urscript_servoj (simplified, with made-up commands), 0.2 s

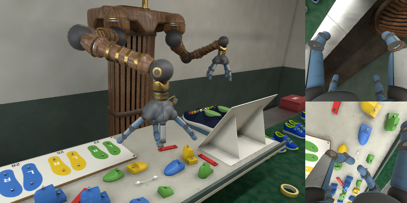R joints 54 93 -103 80 95 -77 54, 759 -444 144, 0 1 -100, 88 -48 -1, 17, tips 0 -18 163, 145 0 158, 0 18 163, -146 0 157. L joints -56 -66 103 135 81 -115 97, 267 604 220, 0 0 -100, 0 -100 0, 195, tips 0 110 179, 110 0 179, 0 -110 179, -110 0 179. Torso joints 489. Base. Camera 1336 -947 557, -74 60 -31, 62 79 4
right: servoj([0.9488, 1.6148, -1.8053, 1.4049, 1.6616, -1.3428, 0.9393])
right: rq_move(233)
right: set_thumb([0.000, -0.018, 0.163])
right: set_index([0.145, 0.000, 0.158])
right: set_middle([0.000, 0.018, 0.163])
right: set_ring([-0.146, 0.000, 0.157])
left: servoj([-0.9831, -1.1497, 1.7896, 2.3563, 1.4063, -2.0131, 1.6847])
left: rq_move(0)
left: set_thumb([0.000, 0.110, 0.179])
left: set_index([0.110, 0.000, 0.179])
left: set_middle([0.000, -0.110, 0.179])
left: set_ring([-0.110, 0.000, 0.179])
set_torso([0.489])
set_base([0.000, 0.000, 0.0000])

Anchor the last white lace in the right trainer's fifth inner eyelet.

right: servoj([0.9442, 1.5971, -1.8183, 1.3340, 1.6515, -1.3308, 0.8803])
right: rq_move(232)
right: set_middle([0.000, 0.019, 0.163])
left: servoj([-0.9835, -1.1504, 1.7904, 2.3563, 1.4071, -2.0136, 1.6851])
set_base([0.000, 0.000, 0.0003])
